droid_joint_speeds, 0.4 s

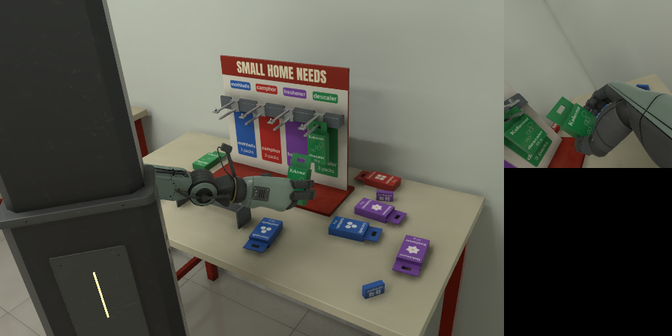R joints 86 -18 87 4 3 70, 154 -455 904, 62 -67 -41, -72 -69 3, 52, tips 20 19 149, 31 90 150, 8 91 150, -13 52 67. Torso joints 819. Base. Camera -857 -204 1522, 87 -12 -47, -18 -98 -9

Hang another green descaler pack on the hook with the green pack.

[-0.05, 0.03, -0.13, -0.27, 0.25, 0.40, 0.67, 0.000, 0.000, 0.000, 0.000, 0.000, 0.000, 0.000, 0.000, 0.000, 0.000, 0.000, 0.000, 0.000, 0.000, 0.000, 0.000]
